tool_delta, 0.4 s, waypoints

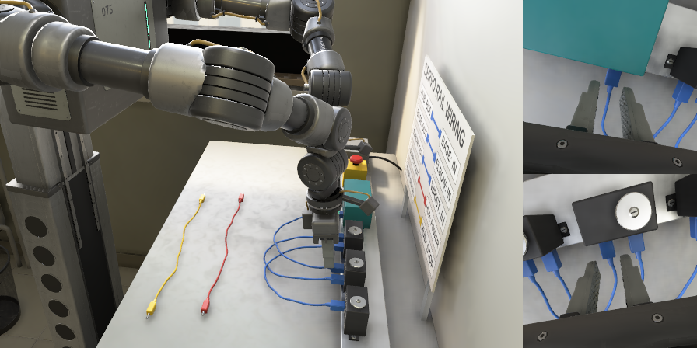R 145 617 747, 13 99 -3, -15 0 -99, 25. L 175 616 941, 14 99 -2, -13 0 -99, 25. Base. Camera 681, 1 50 87, 100 -1 0

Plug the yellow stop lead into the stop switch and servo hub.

R410536471494500545500 L407483470507500453500 B500500500
